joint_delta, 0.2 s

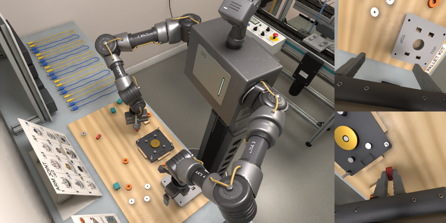R joints 80 22 -117 114 -65 -22 -76, 391 -167 80, 1 0 -100, 97 -24 1, 13. L joints 96 36 -124 123 -61 -12 96, 408 260 156, 0 0 -100, -97 -24 0, 110. Torso joints 906. Base. Camera 715 571 1250, -35 -51 -79, -87 49 7

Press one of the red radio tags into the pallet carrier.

R519496510529483515618487 L501500500500500501500500 B500500500
